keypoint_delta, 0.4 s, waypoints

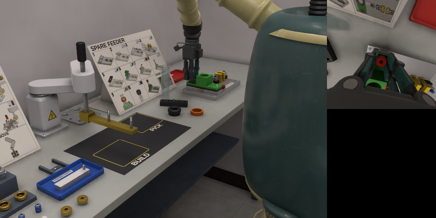R 125 522 1650, 0 100 0, 56 0 83, 26. Base. Camera 1449, 0 38 92, 100 0 0

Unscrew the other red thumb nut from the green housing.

R499500499531500503472500498 B500500500
